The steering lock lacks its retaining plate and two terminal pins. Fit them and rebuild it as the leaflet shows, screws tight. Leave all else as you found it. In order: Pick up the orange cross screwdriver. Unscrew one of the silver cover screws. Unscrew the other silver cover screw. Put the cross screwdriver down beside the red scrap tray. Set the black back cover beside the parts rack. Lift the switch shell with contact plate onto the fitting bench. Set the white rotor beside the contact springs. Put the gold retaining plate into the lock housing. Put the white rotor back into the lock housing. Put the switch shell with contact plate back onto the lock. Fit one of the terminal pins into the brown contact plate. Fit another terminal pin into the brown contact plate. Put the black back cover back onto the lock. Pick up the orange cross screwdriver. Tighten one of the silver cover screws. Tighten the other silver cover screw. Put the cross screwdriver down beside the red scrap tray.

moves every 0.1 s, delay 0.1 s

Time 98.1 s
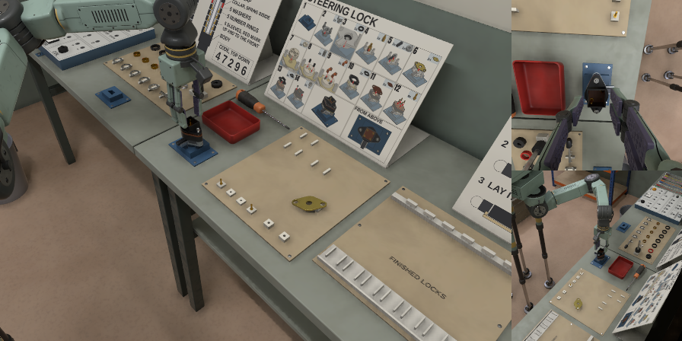C543 R465643455500600500428500430042e376597465

R500510500500500499500
R501511500
R501508500
R500504500
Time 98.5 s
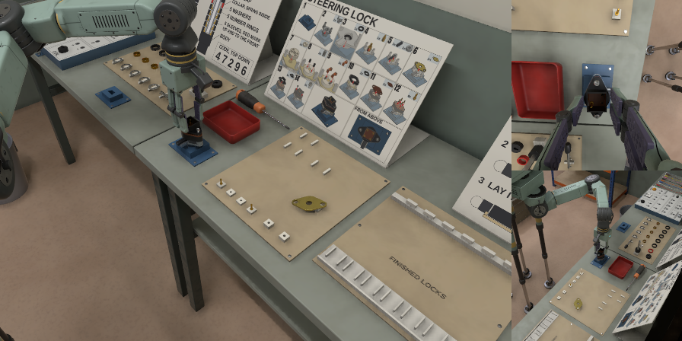C543 R465647455500600500428500430042e376599465

R499502500
hold
hold
R500500500500500500480
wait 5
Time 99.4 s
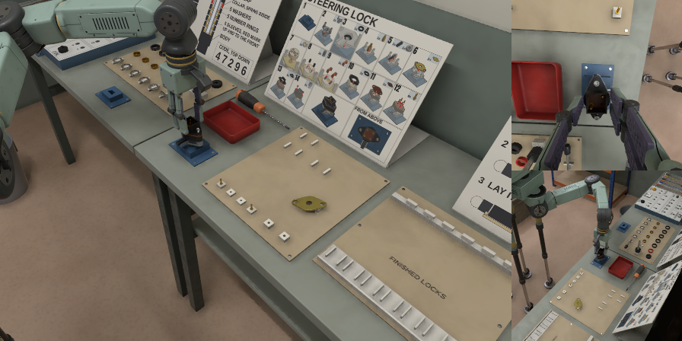C543 R465648455501600500428500430042e375600465

hold
hold
hold
hold
